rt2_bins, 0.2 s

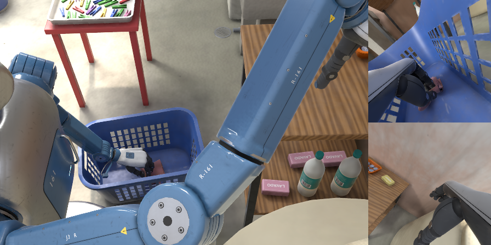R 862 24 1228, 0 0 -100, 100 0 0, 136, tips 21 -16 175, 30 148 177, 6 149 178, -18 150 173, -40 147 146. L 254 523 50, 27 2 -96, -96 -5 -27, 4, tips 23 -50 177, 31 -77 180, 5 -74 179, -17 -69 171, -39 -73 155. Camera 538 -541 1830, -4 61 -79, 100 1 -5

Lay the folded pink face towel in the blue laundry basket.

0 128 128 128 128 128 128 0 128 128 128 128 128 128 128 128 128 128 128 128 128 128 128 127 128 127 127 131 128 246 127 155 136 129 103 134 128 110 132 127 109 130 126 113 130
